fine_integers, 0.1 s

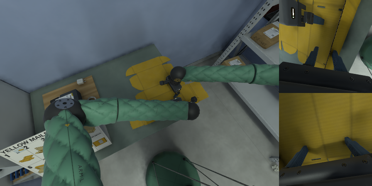R 655 -217 815, 0 1 -100, 100 -1 0, 109. L 532 -138 882, 42 -2 -91, -90 4 -42, 41. Base. Camera 393 127 1655, 37 -14 -92, -43 -90 -3
65546,-21663,81487,-22259,-22124,-63,10920,53213,-13813,88201,-19358,20295,-4533,4119,0,0,0

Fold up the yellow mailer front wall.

65422,-21744,80867,-22224,-22207,-105,10952,53480,-13830,88130,-19360,20277,-4557,4078,1,-1,1
